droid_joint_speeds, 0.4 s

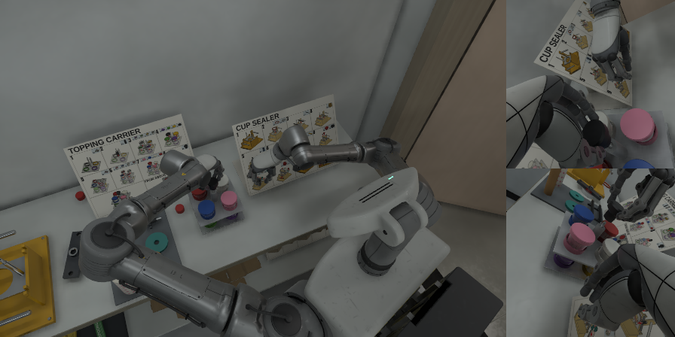R joints 36 48 -40 129 56 -73 15, 545 -127 113, 0 0 -100, 57 82 0, 11, tips 16 37 134, 26 64 135, 7 64 135, -11 44 71. L joints 98 54 -100 111 102 -30 -4, 617 42 191, 0 0 -100, -26 96 0, 34, tips 14 -24 134, 26 -75 135, 6 -75 136, -11 -47 60. Torso joints 653. Base. Camera 2 368 1203, 45 -37 -81, -65 -76 -1

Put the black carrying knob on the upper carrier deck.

[0.00, 0.00, 0.00, 0.00, 0.00, 0.00, 0.00, 0.89, 0.000, 0.000, 0.000, 0.000, 0.000, 0.000, 0.000, 0.000, 0.000, 0.000, 0.000, 0.000, -0.01, -0.01, 0.00, -0.01, 0.00, 0.00, -0.01, 0.82, 0.000, 0.000, 0.000, 0.000, 0.000, 0.000, 0.000, 0.000, 0.000, 0.000, 0.000, 0.000, 0.000, 0.000, 0.000, 0.000]
